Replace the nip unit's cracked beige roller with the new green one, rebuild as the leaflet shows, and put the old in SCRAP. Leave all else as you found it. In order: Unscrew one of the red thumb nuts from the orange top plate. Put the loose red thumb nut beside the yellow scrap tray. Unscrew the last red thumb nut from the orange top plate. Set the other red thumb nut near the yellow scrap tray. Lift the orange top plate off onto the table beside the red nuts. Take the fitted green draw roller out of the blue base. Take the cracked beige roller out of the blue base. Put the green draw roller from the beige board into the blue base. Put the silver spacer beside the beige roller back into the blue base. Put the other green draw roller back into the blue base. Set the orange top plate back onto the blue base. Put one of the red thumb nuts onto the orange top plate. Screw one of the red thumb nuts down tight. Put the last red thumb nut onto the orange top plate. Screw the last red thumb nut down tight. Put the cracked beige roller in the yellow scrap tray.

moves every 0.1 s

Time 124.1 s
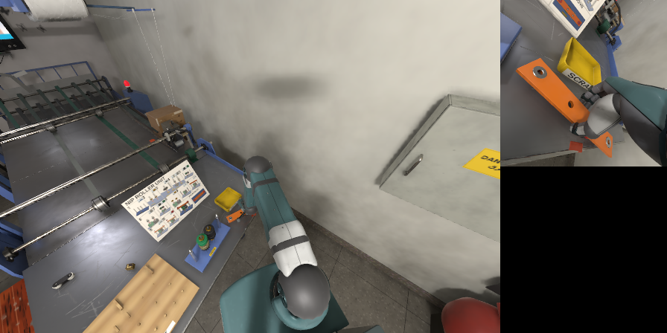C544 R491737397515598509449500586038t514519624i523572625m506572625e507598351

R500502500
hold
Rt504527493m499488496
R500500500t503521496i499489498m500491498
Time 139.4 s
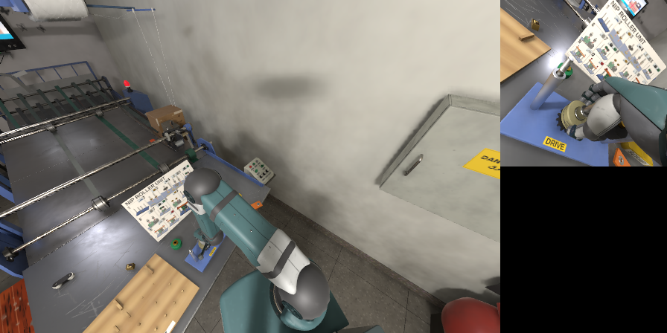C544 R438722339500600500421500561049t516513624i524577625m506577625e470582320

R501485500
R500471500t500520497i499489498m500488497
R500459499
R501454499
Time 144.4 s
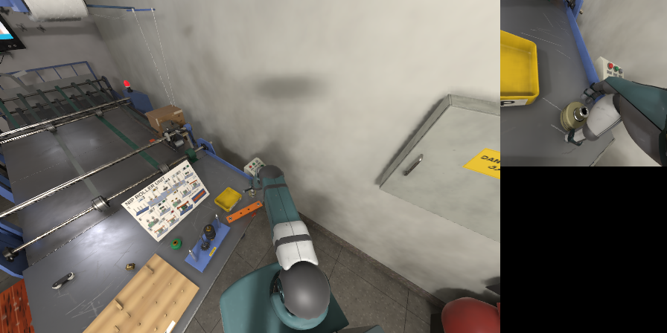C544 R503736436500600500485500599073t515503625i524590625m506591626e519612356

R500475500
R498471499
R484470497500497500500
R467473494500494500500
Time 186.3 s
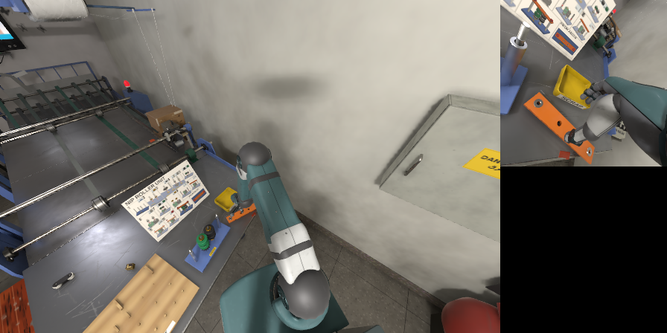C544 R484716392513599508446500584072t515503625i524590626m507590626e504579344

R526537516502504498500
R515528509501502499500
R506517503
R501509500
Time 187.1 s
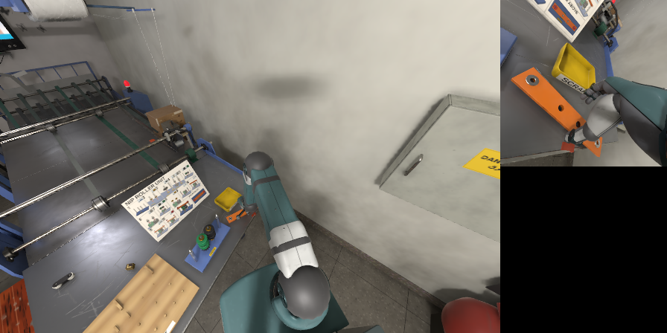C544 R491730397515598509449500586072t515503625i524590626m507590626e507592350

hold
hold
R500507500t501504500i500496500m500495500
R500513500
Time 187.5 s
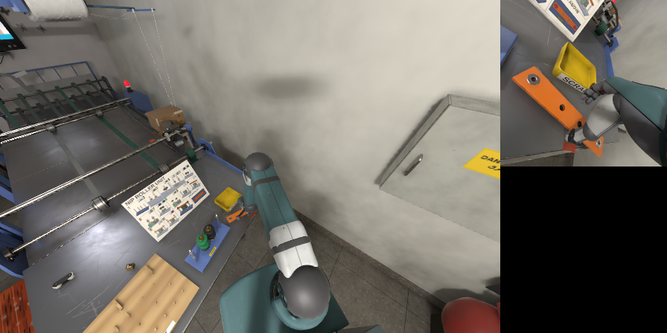C544 R491732397515598509449500586069t515505625i524589626m507588626e507593350

R500518500t500504500i500496500
R500517500t500504500i500496500m500497500
R500512500t500505500i500498500m500497499
Rt500502500i500498500m500499500
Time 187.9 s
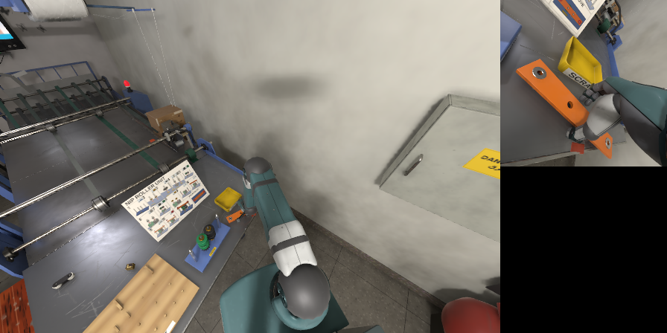C544 R491738397515598509449500586060t515510625i524585626m506584625e506599351

Rt500507500i499497500m500496499
Rt500499500i500499500m500501500
Rt500504500i500496500m500495500
Rt500504500i500495500m500495500
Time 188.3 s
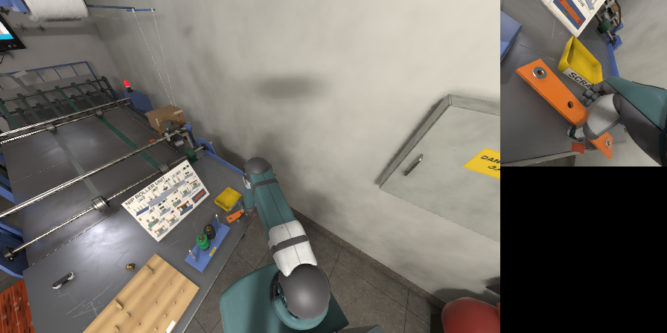C544 R491738397515598509449500586055t515512625i524582626m506581625e506599352

Rt500504500m500495500
Rt500504500i500495500m500495500
Rt500504500i500495500m500495500
Ri500494500m500495500
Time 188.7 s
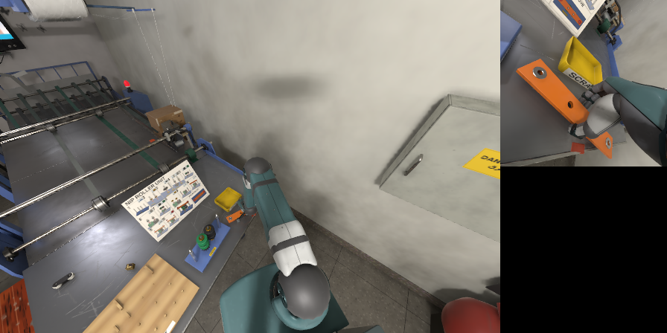C544 R491738397515598509449500586045t515516625i524576626m506575625e506599352

Rt500499500i500494500m500495500
Ri500494500m500495500
Rt500505499i500498499m500498499
Rt501517497i499495498m500496498
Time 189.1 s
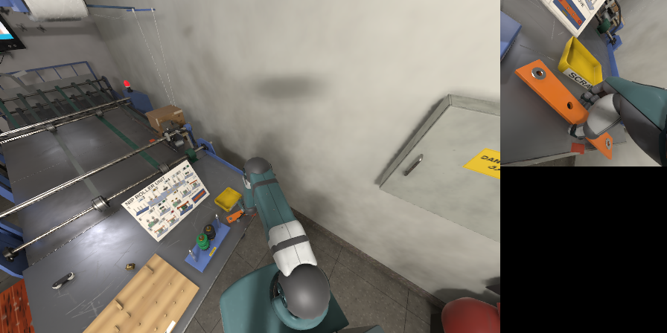C544 R491738397515598509449500586042t515515625i524571626m506571625e506599351

Rt502527494i499491497m500492497
Rt502528493i499488497m499489496
R500498500i499486497m499487496
R500493500
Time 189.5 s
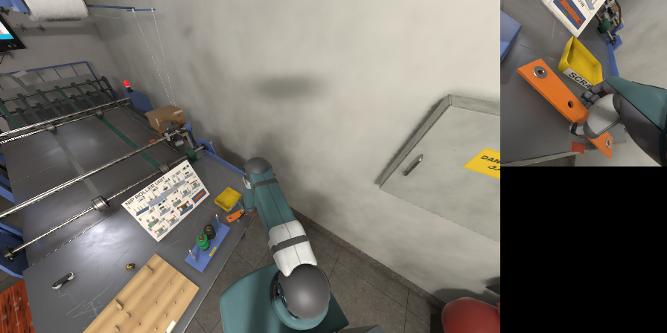C544 R491737397515598509449500586038t515519624i524572625m506572625e507599351

R500486500
R499476499
R497466498500499500500
R494457496500498500500
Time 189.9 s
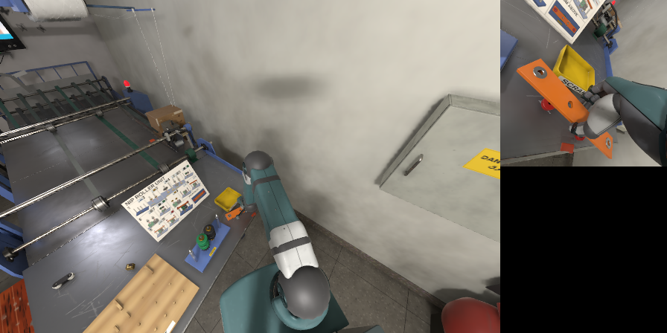C544 R490729396515598509449500586038t515519624i524572625m506572625e507590349

R491451494500498500500
R490447494500498500500
R489447493499497500500
R487448491499496500500
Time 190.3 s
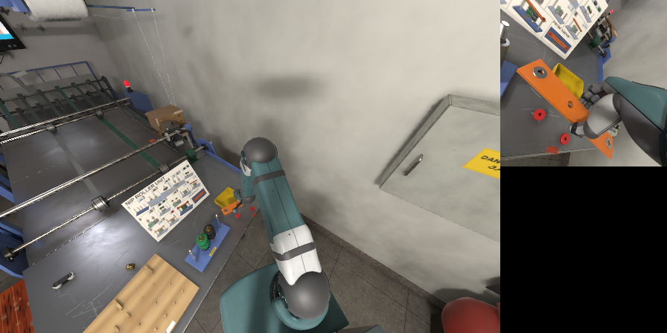C544 R486706393514598510445500584038t515519624i524572625m506572625e507572341

R483452488499495500500
R473466481500493500500
R463482473500490500500
R458492468500489500500
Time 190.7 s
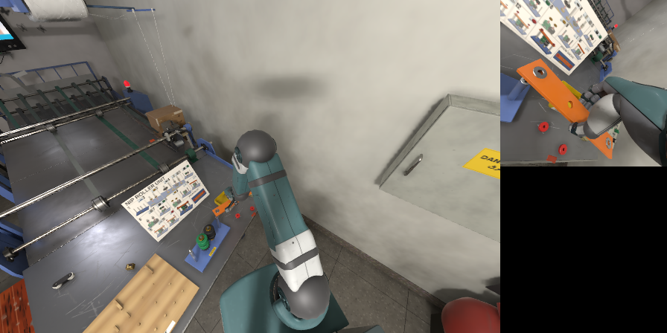C544 R474693385513598512436499577038t515519624i524572625m506572625e504560331

R457494465499488500500
R459494462499488500500
R461494460500488500500
R462494459500488501500
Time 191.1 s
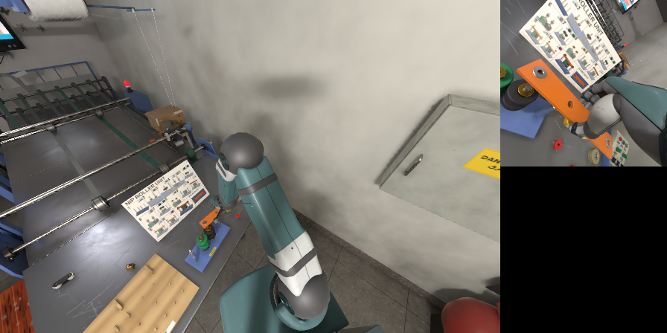C544 R458691370511598514424500565038t515519624i524572625m506572625e496557323

R463494457500488500500
R466494455499487500500
R468495455500488500500
R473503459500489501500
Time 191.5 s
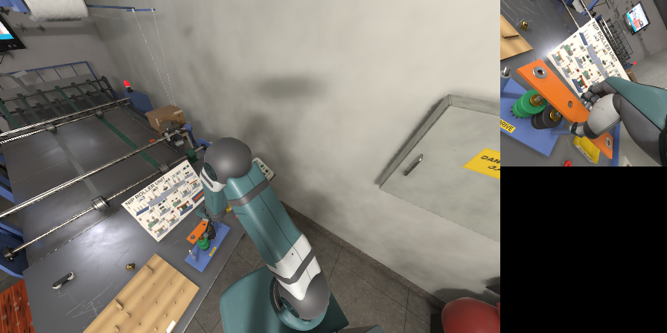C544 R445689352509598516414499550038t515519624i524572625m506572625e489554314

R480512467499492500500
R488515480499495500500
R494512492
R499508497
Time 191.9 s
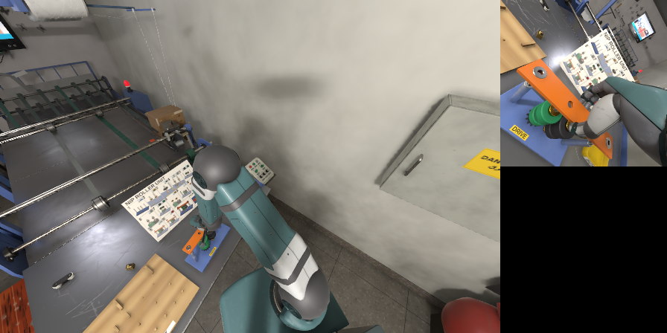C544 R441695345508598516411500545038t515519624i524572625m506572625e484557312

R500505499
R500503499
R500502500
R500501500
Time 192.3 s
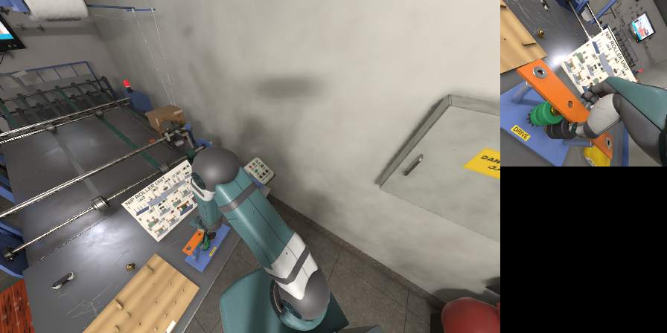C544 R441696345508598516411500545038t515519624i524572625m506572625e482559313

hold
hold
hold
R500500500500501501500
R500501500499502501500
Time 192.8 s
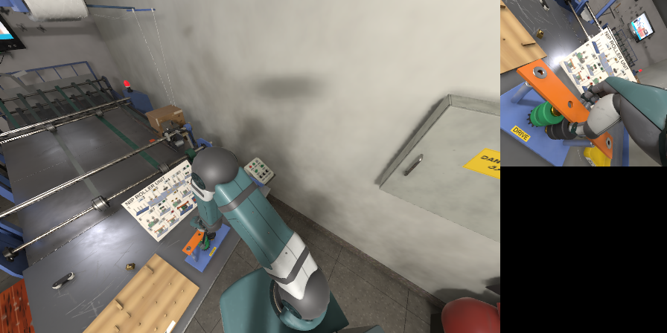C544 R441697345507599515411499546038t515519624i524572625m506572625e482559313

R500502500
R500503500
R500504500
R500504500
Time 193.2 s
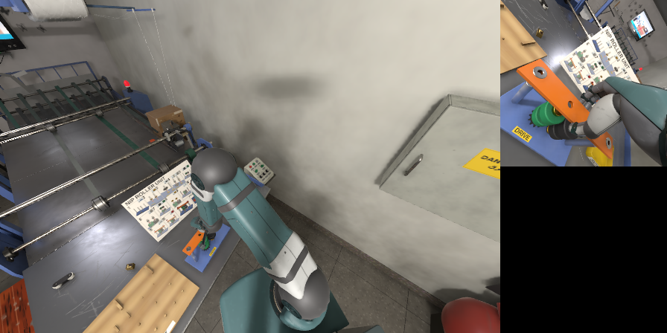C544 R441699345507599514412499547038t515519624i524572625m506572625e481560314

R500503500
R500503500
hold
hold
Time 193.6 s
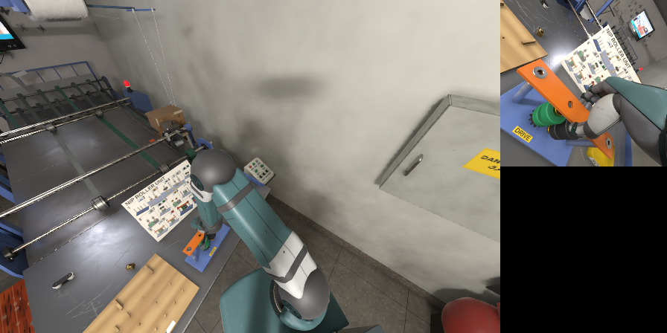C544 R441700345507599514412499547038t515519624i524572625m506572625e481562314

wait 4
R500499501
hold
hold
R500500500
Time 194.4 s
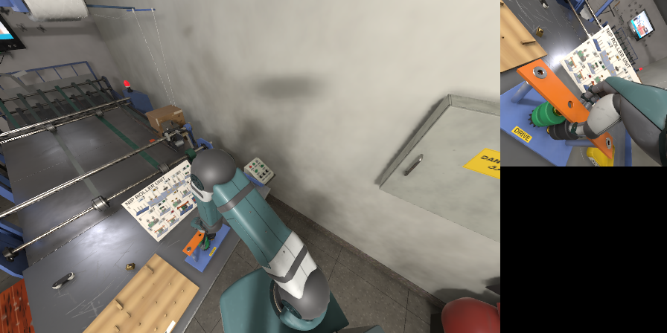C544 R441700346507599514412499547038t515519624i524572625m506572625e481562314

hold
R500499500
hold
R500500500
R500504500
R500507500
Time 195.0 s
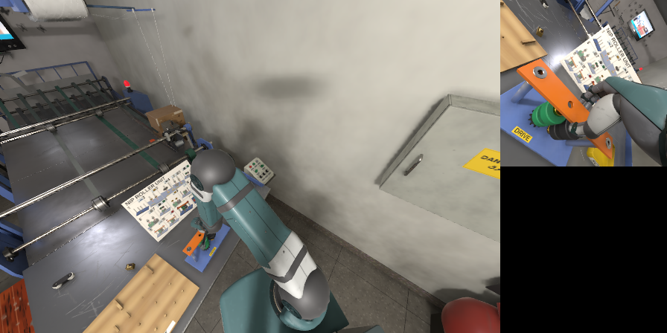C544 R441701346507599515412499547038t515518624i524571625m506572625e480562315

R500509500
R500508500
R500508500
R500507500
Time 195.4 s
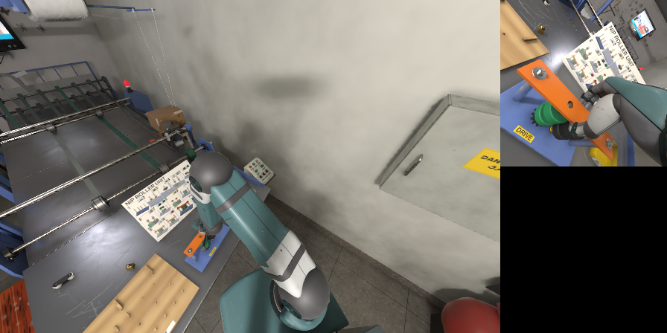C544 R441704346507599514412500547038t515518624i524571625m506572625e478566316

hold
hold
hold
R500500500t501514498i499493499m500494499
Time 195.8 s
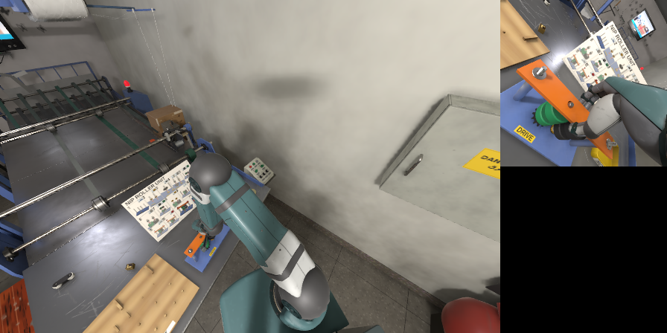C544 R441705346507599515412499547038t515518624i524571625m506572625e478567317

Rt500499500i500499500m500499500
Rt500498500i500502500m500502500
Rt500496500i500504500m500504500
Rt500492500i500512500m500511500
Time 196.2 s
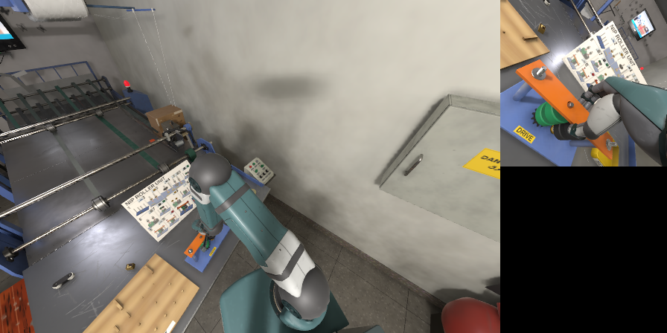C544 R441705346507599515412499547044t515515624i524573625m506574625e478567317

Rt500491500m500511500
Rt500495500m500507500
Rt500499500
hold
Rt500501500
Rt500501500
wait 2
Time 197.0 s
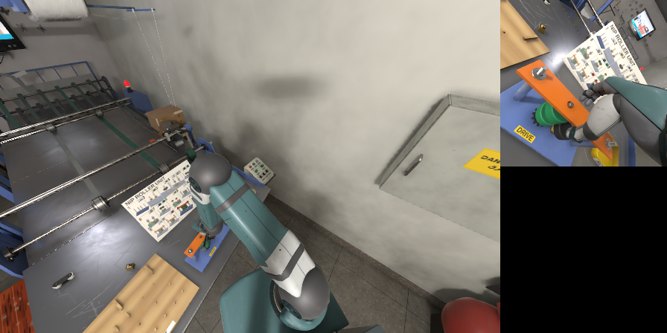C544 R441705346507599514412499547060t515509624i524584625m506584625e478567317

R501488500
R502476502500501501500
R509471515499506501500
R518476529498512502500
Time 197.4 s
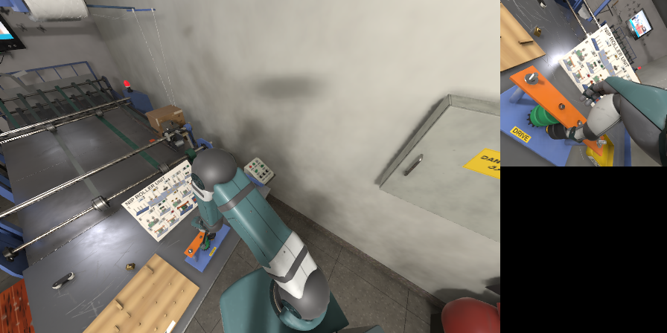C544 R442698348507599514413499549060t515509624i524584625m506584625e482560315

R526486541497516502500
R532495546496519503500
R536498547496519503500
R538499545497519503500
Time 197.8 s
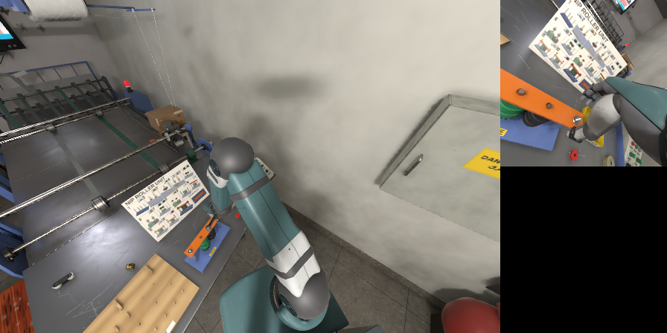C544 R453694364505600507428499570060t515509624i524584625m506584625e492558321

R538510541498517502500
R536524536498515502500
R532537530498514502500
R529544526499512502500
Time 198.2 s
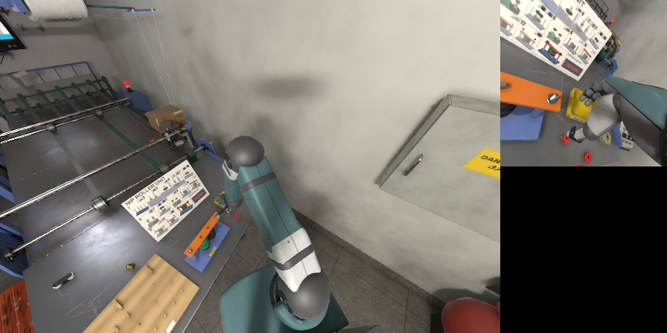C544 R467703379503600502446500584060t515509624i524584625m506584625e497566332

R529547523499511502500
R529547521500511502500
R525546517500509502500
R519544512500507501500
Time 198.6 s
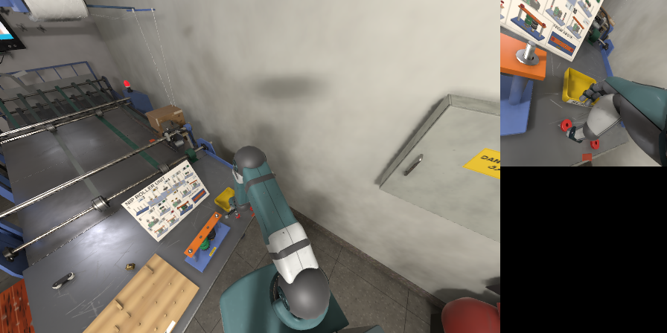C544 R477722387500600500459500591060t515509624i524584625m506584625e500583344

R511532507
R504518503
R501508501
R501506499
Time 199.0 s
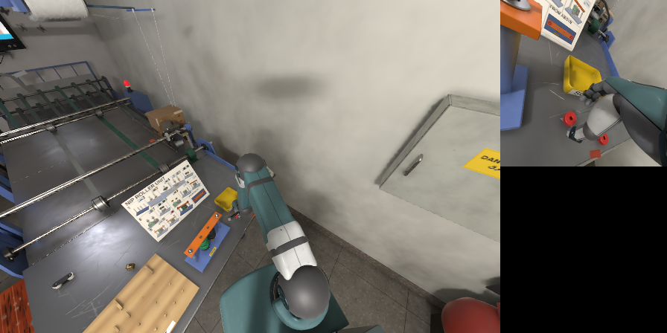C544 R480731389500600500462500592060t515509624i524584625m506584625e501592348

R501504500
R500503500
hold
hold
